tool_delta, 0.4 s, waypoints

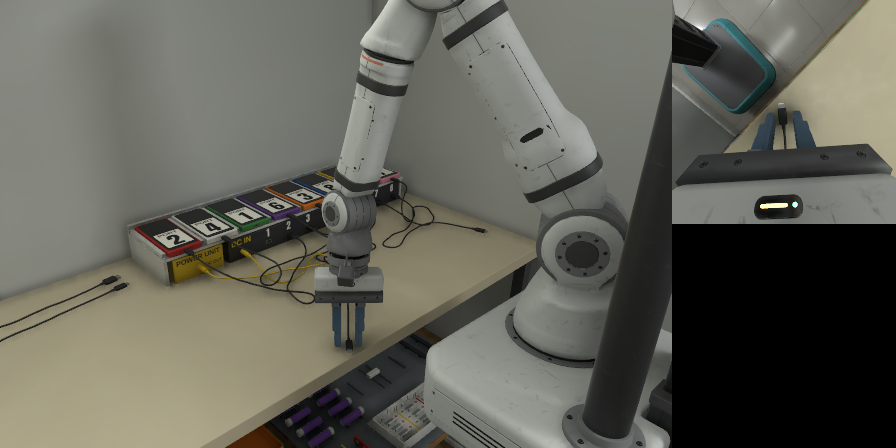R 21 585 783, 0 98 -18, -100 0 -2, 24. Base. Camera 600, 0 43 90, 100 0 0

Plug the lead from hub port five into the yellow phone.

R500500502500500500476
